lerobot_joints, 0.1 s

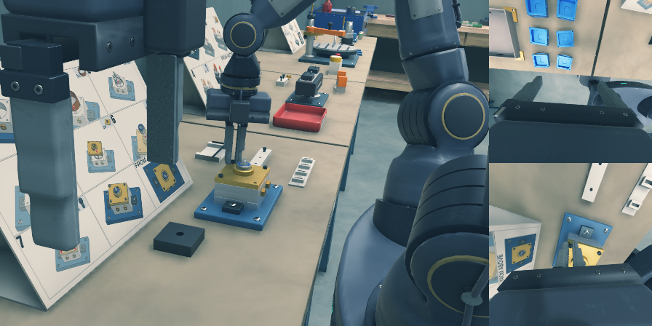R joints -22 22 -21 115 -15 45 81, 402 -203 75, 2 3 -100, -93 -36 -3, 7. L joints -9 -11 -19 97 -23 90 -11, 303 385 283, 0 0 -100, 0 -100 0, 110. Torso joints 530. Base. Camera 167 624 402, 23 -90 -36, -96 -27 7
{"right_j1.pos": -22.0, "right_j2.pos": 21.7, "right_j3.pos": -21.2, "right_j4.pos": 114.8, "right_j5.pos": -15.1, "right_j6.pos": 45.4, "right_j7.pos": 81.3, "right_grip.pos": 6, "left_j1.pos": -8.7, "left_j2.pos": -11.0, "left_j3.pos": -19.4, "left_j4.pos": 97.0, "left_j5.pos": -23.4, "left_j6.pos": 89.6, "left_j7.pos": -11.1, "left_grip.pos": 100, "t1.pos": 530.0, "forward.pos": 0.0, "left.pos": 0.0, "turn_left.pos": 0.0}

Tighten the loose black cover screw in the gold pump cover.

{"right_j1.pos": -28.2, "right_j2.pos": 22.1, "right_j3.pos": -28.0, "right_j4.pos": 115.5, "right_j5.pos": -13.1, "right_j6.pos": 43.7, "right_j7.pos": 106.7, "right_grip.pos": 0, "left_j1.pos": -8.7, "left_j2.pos": -11.0, "left_j3.pos": -19.5, "left_j4.pos": 97.0, "left_j5.pos": -23.4, "left_j6.pos": 89.6, "left_j7.pos": -11.1, "left_grip.pos": 100, "t1.pos": 530.2, "forward.pos": 0.3, "left.pos": 0.1, "turn_left.pos": 0.0}
